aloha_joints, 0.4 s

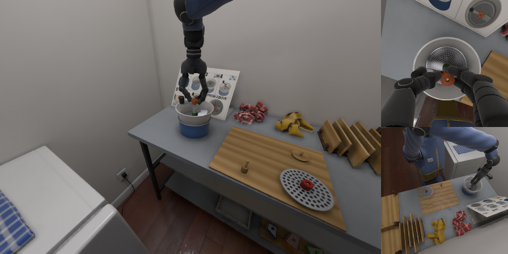R joints 142 -1 -123 90 -56 52 -93, 711 159 184, -1 -1 -100, 7 -100 0, 18, tips 0 -17 175, 15 15 177, -15 31 179. Torso joints 456. Base. Head 15 35. Camera 141 20 428, 79 21 -58, 26 -97 0
[2.475, -0.015, -2.151, 1.575, -0.980, 0.912, -1.624, 0.12, 0.000, -0.017, 0.175, 0.015, 0.015, 0.177, -0.015, 0.031, 0.179, 0.456, 0.000, 0.000, 0.000, 0.263, 0.612]

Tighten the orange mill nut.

[2.481, -0.002, -2.141, 1.591, -0.979, 0.910, -1.615, 0.03, 0.000, -0.018, 0.175, 0.015, 0.017, 0.177, -0.015, 0.032, 0.179, 0.456, 0.000, 0.000, 0.000, 0.263, 0.612]
